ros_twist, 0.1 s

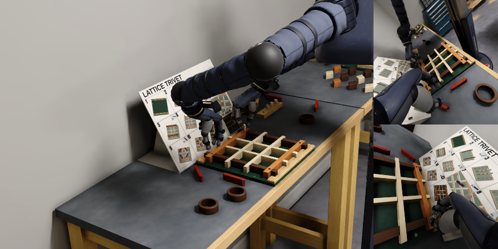R 384 -36 62, 0 1 -100, 88 47 0, 4, tips 15 37 123, 23 55 124, 5 57 125, -10 42 56, -22 42 51. L 413 308 142, 0 0 -100, 37 93 0, 23, tips 15 -28 124, 24 -66 126, 6 -66 126, -10 -40 66, -21 -39 59. Base. Camera -2 1783 866, 29 -87 -39, -95 -29 -6

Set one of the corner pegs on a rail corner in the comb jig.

right_twist: {linear: {x: 0.000, y: 0.001, z: -0.010}, angular: {x: 0.00, y: 0.00, z: 0.00}}
right_gripper: {position: 0.000}
right_thumb: {thumb_x: -0.008, thumb_y: -0.017, thumb_z: 0.004}
right_index: {index_x: 0.000, index_y: 0.000, index_z: 0.000}
right_middle: {middle_x: 0.000, middle_y: 0.000, middle_z: 0.000}
right_ring: {ring_x: 0.000, ring_y: 0.000, ring_z: 0.000}
right_little: {little_x: 0.000, little_y: 0.000, little_z: 0.000}
left_twist: {linear: {x: 0.000, y: 0.000, z: 0.000}, angular: {x: 0.00, y: 0.00, z: 0.00}}
left_gripper: {position: 0.024}
left_thumb: {thumb_x: 0.000, thumb_y: 0.000, thumb_z: 0.000}
left_index: {index_x: 0.000, index_y: 0.000, index_z: 0.000}
left_middle: {middle_x: 0.000, middle_y: 0.000, middle_z: 0.000}
left_ring: {ring_x: 0.000, ring_y: 0.000, ring_z: 0.000}
left_little: {little_x: 0.000, little_y: 0.000, little_z: 0.000}
cmd_vel: {linear: {x: 0.000, y: 0.000}, angular: {z: 0.00}}
